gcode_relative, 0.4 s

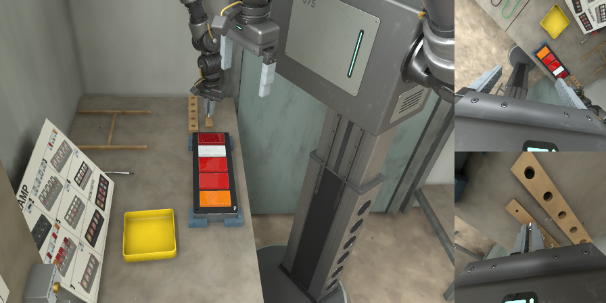R 26 -538 37, 0 0 -100, 45 -89 0, 8. L 314 -40 541, 0 0 -100, 0 -100 0, 110. Base. Camera 795 490 967, -49 -57 -66, -79 61 6

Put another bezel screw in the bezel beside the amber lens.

T1 G91 G1 X1.9 Y2.7 Z50.5 A0.0 B0.0 C0.0 S0.0
